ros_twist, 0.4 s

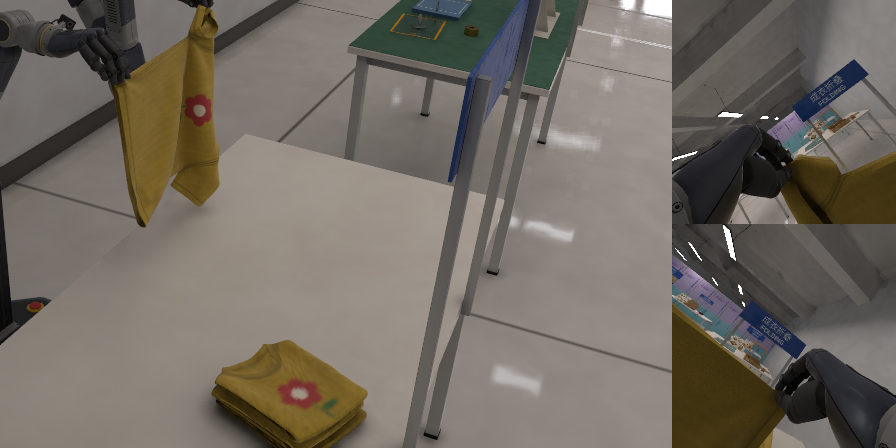R 475 -164 410, 77 0 -64, 64 0 77, 0, tips 15 44 122, 20 56 125, 4 53 124, -13 51 121, -28 52 109. L 474 134 480, 77 0 -64, -64 -1 -77, 0, tips 15 -45 122, 23 -55 126, 3 -53 125, -13 -48 122, -28 -50 109. Base. Camera 1411 -1484 1051, -29 82 -50, 91 39 11

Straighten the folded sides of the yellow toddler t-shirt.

right_twist: {linear: {x: 0.000, y: 0.000, z: 0.000}, angular: {x: 0.00, y: 0.00, z: 0.00}}
right_gripper: {position: 0.000}
right_thumb: {thumb_x: 0.000, thumb_y: 0.000, thumb_z: 0.000}
right_index: {index_x: 0.000, index_y: 0.000, index_z: 0.000}
right_middle: {middle_x: 0.000, middle_y: 0.000, middle_z: 0.000}
right_ring: {ring_x: 0.000, ring_y: 0.000, ring_z: 0.000}
right_little: {little_x: 0.000, little_y: 0.000, little_z: 0.000}
left_twist: {linear: {x: 0.001, y: 0.000, z: 0.000}, angular: {x: 0.00, y: 0.00, z: 0.00}}
left_gripper: {position: 0.000}
left_thumb: {thumb_x: 0.000, thumb_y: 0.000, thumb_z: 0.000}
left_index: {index_x: 0.000, index_y: 0.000, index_z: 0.000}
left_middle: {middle_x: 0.000, middle_y: 0.000, middle_z: 0.000}
left_ring: {ring_x: 0.000, ring_y: 0.000, ring_z: 0.000}
left_little: {little_x: 0.000, little_y: 0.000, little_z: 0.000}
cmd_vel: {linear: {x: 0.000, y: 0.000}, angular: {z: 0.000}}
